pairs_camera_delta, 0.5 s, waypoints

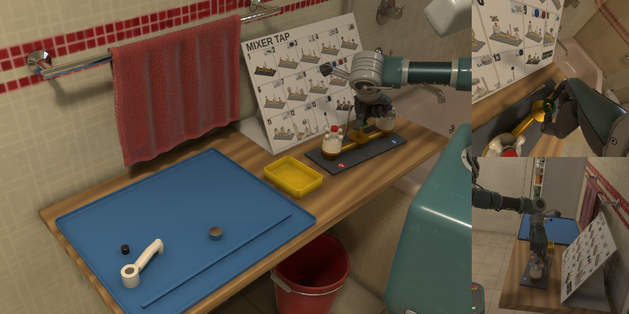R 329 -82 1208, -1 82 57, 54 -48 69, 16, tips 17 25 107, 17 68 108, 6 44 64, -10 42 57, -22 41 52. Base. Camera 698, 1 -82 -57

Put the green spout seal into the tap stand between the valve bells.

position x=+1 y=+4 z=+1 grip=-15 thumb thumb_x=+0 thumb_y=+2 thumb_z=-1 index index_x=+1 index_y=-4 index_z=-1 middle middle_x=+0 middle_y=+0 middle_z=+0 ring ring_x=+0 ring_y=+0 ring_z=+0 little little_x=+0 little_y=-1 little_z=+1 | base forward=+0 left=+0 turn_left=+0.0
